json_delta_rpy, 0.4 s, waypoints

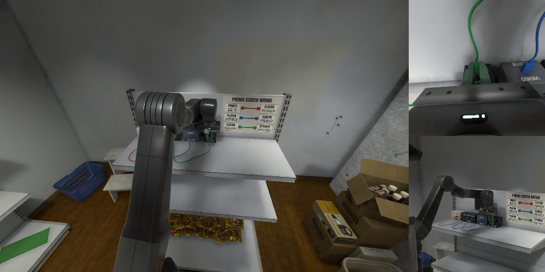R 425 -578 49, 17 -19 -97, 74 68 0, 10. Base. Camera -102 -62 524, 63 -57 -53, -67 -74 0

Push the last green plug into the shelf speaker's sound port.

{"arm": {"position": {"x": 6.6, "y": -8.4, "z": 0.8}, "rotation": {"roll": -0.2, "pitch": -0.1, "yaw": -0.1}, "grip": 0.00}, "base": {"forward": 0.1, "left": -0.1, "turn_left": 0.0}}
